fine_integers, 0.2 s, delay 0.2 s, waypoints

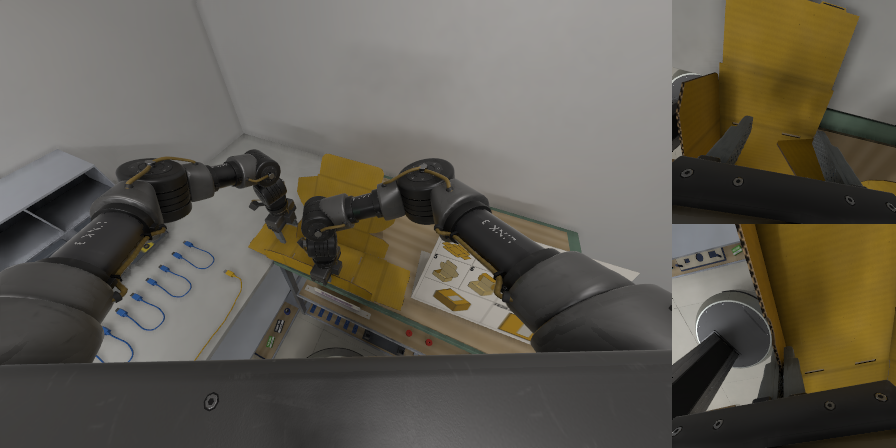R 405 16 63, -3 -5 -100, 91 -41 -1, 3. L 581 162 73, -4 -9 -99, 91 -41 0, 76. Base. Head -1 54. Camera 123 -2 754, 58 -1 -81, -2 -100 0
40539,1578,6263,26161,16859,-850,258,58099,16200,7283,25849,16804,-1299,7553,0,0,0,-198,9508

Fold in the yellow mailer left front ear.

40634,1522,6096,26061,16928,-761,0,57480,18451,9425,25877,16749,-1320,3847,22,1,-7,-195,9508
